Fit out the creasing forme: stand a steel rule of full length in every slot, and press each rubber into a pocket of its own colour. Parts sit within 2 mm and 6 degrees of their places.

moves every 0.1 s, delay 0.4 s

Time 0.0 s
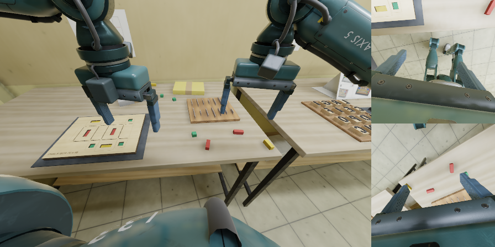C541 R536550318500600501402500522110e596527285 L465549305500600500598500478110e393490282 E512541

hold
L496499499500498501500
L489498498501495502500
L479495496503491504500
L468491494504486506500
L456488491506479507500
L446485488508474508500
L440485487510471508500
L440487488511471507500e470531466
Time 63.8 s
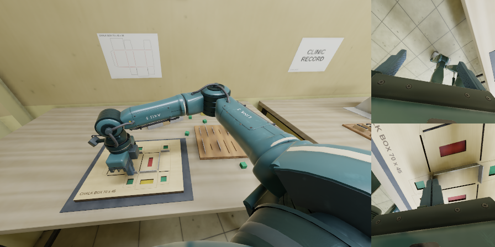C534 R447601317501600499493501600001e518539339 L373578245500600501563500578110e372544173 E466535

hold
hold
hold
R500500500500500500500
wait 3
R500500500500500500514
R500500500500500500511
hold
hold
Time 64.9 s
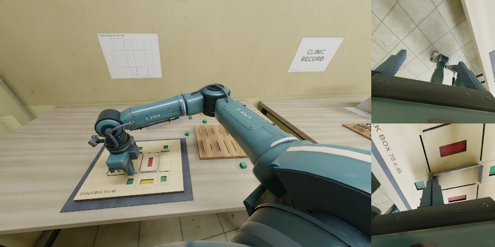C534 R447601318501600500493501600001e518539339 L373578245500600501563500578110e372544173 E466535

R500498500
R499492500
R500485500500500501503
R506483501500503501500
R515484504500506500500
R528488510500511499500
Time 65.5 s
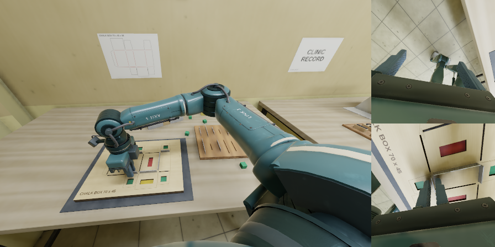C534 R447600317501600499493501600012e518539339 L373578245500600501563500578110e372544173 E466535

R540493515500515500500
R553497519500520500500
R561498520500523500500
R566499519500524499500
R567500518500524499500
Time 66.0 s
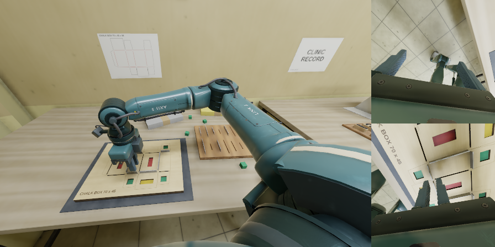C534 R454593319501600500502500600015e525535340 L373578245500600501563500578110e372544173 E466535

R567500518500525499500e571501481
R563500518500524499500
R562501519500524499500
R562502520500524500500
R565501520500524500500
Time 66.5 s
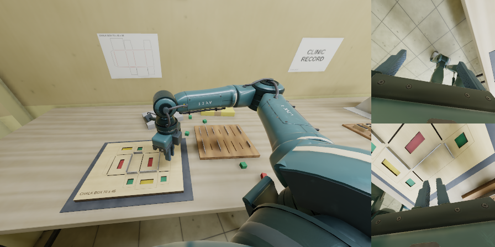C534 R485592329500600500542500591015e559536339 L373578245500600501563500578110e372544173 E466535

R566500520500524499500
R565500520499524499500
R564500520499524499500
R563500520500524499500
R562500520500524499500
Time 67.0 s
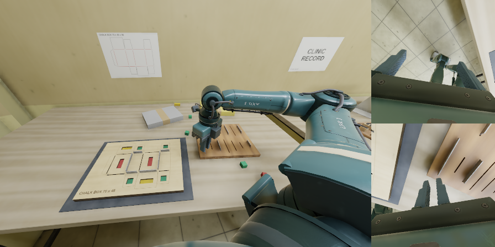C534 R519591339499600500577501564015e592540322 L373577245500600501563500578110e372544173 E466535

R556502518500521499500
R547504515500517499500
R533504511501512500500
R520503507501507500500
R510502503
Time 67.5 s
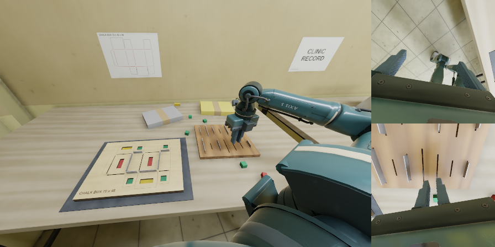C534 R552591349499600499597501524015e609544300 L373577245500600501563500578110e372544173 E466535

hold
hold
R499501500
R500505500500501500500e499503500
R500509500e500504499
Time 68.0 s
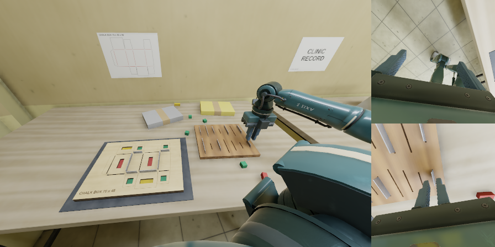C534 R568593354499600499600501505015e612544293 L373577245500600501563500578110e372544173 E466535

R500511500
R500512499
R500511499
R500508500500500500485
hold
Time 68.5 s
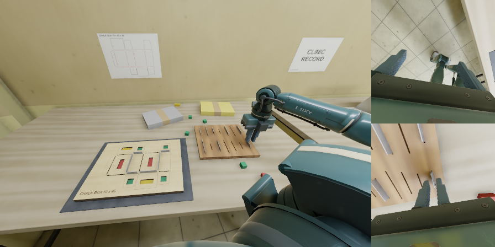C534 R568596354499600500600501504015e612546293 L373578245499600501563500578110e372545173 E466535

hold
R500500500
R500498500
R500489500
R499480500
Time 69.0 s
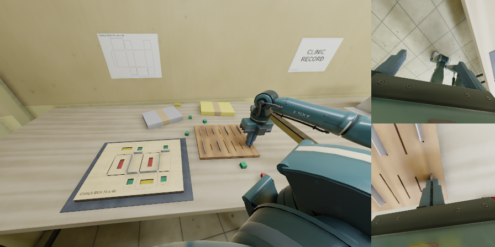C534 R568600353500600499600500504002e612546293 L373578245500600501563500578110e372544173 E466535

R494477498500497500500
R486479495500493499500
R472483491500486499500
R459487487500480500500
R447493482499474500500
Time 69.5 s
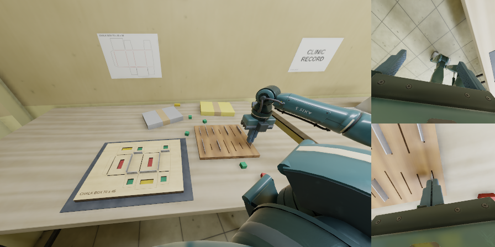C534 R568595353499600500600501504001e612546293 L373578245499600501563500578110e372544173 E466535

R442499478499471500500
R440501476500470500500
R439500475500469501500
R438499475499469501500
R435499476499469501500e456488544
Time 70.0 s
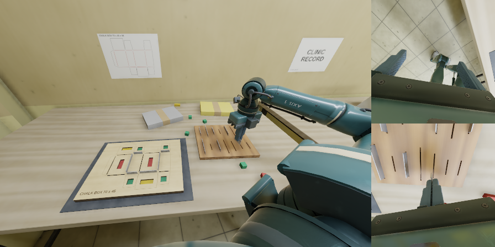C534 R548588347501600499592500538001e608544301 L373578245499600501563500578110e372544173 E466535

R435498476500469500500e447485544
R433497475500468500500e439486542
R435501475500469501500e436490534
R437506475500470501500
R445509479500474501500
